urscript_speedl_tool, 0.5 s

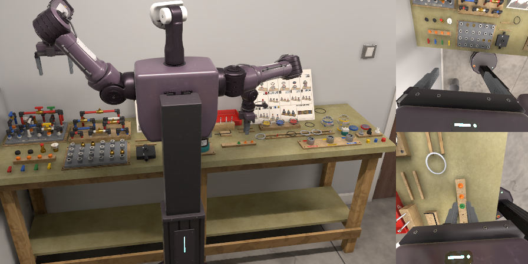R 256 980 1779, 0 100 -1, 17 -1 -99, 20. L -583 566 1533, 0 100 0, 99 0 16, 110. Base. Camera 1064, 0 49 87, 100 0 0

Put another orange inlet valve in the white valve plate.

speedl(in_tool([0.004, 0.000, 0.065, 0.00, 0.00, 0.01]), a=5) # right
rq_move(210) # right
speedl(in_tool([0.000, -0.001, 0.000, 0.00, 0.00, 0.00]), a=5) # left
rq_move(0) # left
set_base([0.000, 0.000, 0.000])
